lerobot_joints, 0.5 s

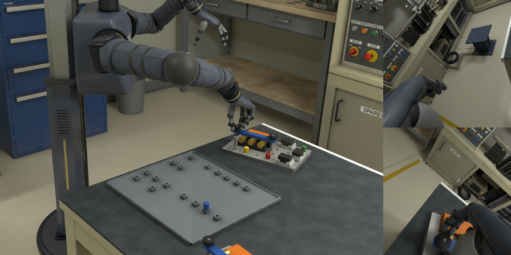R joints 101 49 -119 116 65 -37 38, 501 -131 74, -1 0 -100, 74 67 -1, 32, tips 15 23 124, 23 70 125, 6 70 125, -10 40 65, -21 39 59. L joints 50 68 -19 135 71 -102 50, 423 293 256, 0 0 -100, -100 0 0, 96, tips 15 12 123, 21 -106 124, 4 -106 125, -12 -107 122, -28 -104 102. Torso joints 558. Base. Camera 275 -1794 802, 4 91 -41, 100 -3 3
{"right_j1.pos": 101.1, "right_j2.pos": 49.5, "right_j3.pos": -118.6, "right_j4.pos": 115.9, "right_j5.pos": 64.9, "right_j6.pos": -36.7, "right_j7.pos": 37.7, "right_grip.pos": 33, "right_thumb_x.pos": 14.8, "right_thumb_y.pos": 23.2, "right_thumb_z.pos": 124.1, "right_index_x.pos": 23.5, "right_index_y.pos": 70.0, "right_index_z.pos": 125.2, "right_middle_x.pos": 6.5, "right_middle_y.pos": 70.1, "right_middle_z.pos": 125.1, "right_ring_x.pos": -9.8, "right_ring_y.pos": 40.2, "right_ring_z.pos": 65.0, "right_little_x.pos": -21.3, "right_little_y.pos": 39.0, "right_little_z.pos": 59.3, "left_j1.pos": 50.1, "left_j2.pos": 67.8, "left_j3.pos": -19.3, "left_j4.pos": 135.2, "left_j5.pos": 71.0, "left_j6.pos": -101.6, "left_j7.pos": 49.6, "left_grip.pos": 100, "left_thumb_x.pos": 15.1, "left_thumb_y.pos": 12.0, "left_thumb_z.pos": 123.1, "left_index_x.pos": 21.1, "left_index_y.pos": -105.7, "left_index_z.pos": 124.2, "left_middle_x.pos": 4.0, "left_middle_y.pos": -106.2, "left_middle_z.pos": 125.3, "left_ring_x.pos": -12.5, "left_ring_y.pos": -106.9, "left_ring_z.pos": 121.5, "left_little_x.pos": -28.1, "left_little_y.pos": -104.4, "left_little_z.pos": 102.2, "t1.pos": 558.1, "forward.pos": 0.0, "left.pos": 0.0, "turn_left.pos": 0.0}

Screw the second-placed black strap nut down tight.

{"right_j1.pos": 101.0, "right_j2.pos": 49.5, "right_j3.pos": -118.6, "right_j4.pos": 116.0, "right_j5.pos": 64.8, "right_j6.pos": -36.8, "right_j7.pos": 37.8, "right_grip.pos": 10, "right_thumb_x.pos": 16.4, "right_thumb_y.pos": 37.5, "right_thumb_z.pos": 121.4, "right_index_x.pos": 23.2, "right_index_y.pos": 61.6, "right_index_z.pos": 124.0, "right_middle_x.pos": 6.0, "right_middle_y.pos": 60.0, "right_middle_z.pos": 123.6, "right_ring_x.pos": -9.8, "right_ring_y.pos": 40.3, "right_ring_z.pos": 64.8, "right_little_x.pos": -21.0, "right_little_y.pos": 38.8, "right_little_z.pos": 58.8, "left_j1.pos": 50.1, "left_j2.pos": 67.8, "left_j3.pos": -19.3, "left_j4.pos": 135.3, "left_j5.pos": 71.0, "left_j6.pos": -101.7, "left_j7.pos": 49.6, "left_grip.pos": 100, "left_thumb_x.pos": 15.1, "left_thumb_y.pos": 12.0, "left_thumb_z.pos": 123.1, "left_index_x.pos": 21.1, "left_index_y.pos": -105.7, "left_index_z.pos": 124.2, "left_middle_x.pos": 4.0, "left_middle_y.pos": -106.2, "left_middle_z.pos": 125.3, "left_ring_x.pos": -12.5, "left_ring_y.pos": -106.9, "left_ring_z.pos": 121.5, "left_little_x.pos": -28.1, "left_little_y.pos": -104.4, "left_little_z.pos": 102.2, "t1.pos": 558.1, "forward.pos": 0.0, "left.pos": 0.0, "turn_left.pos": 0.0}
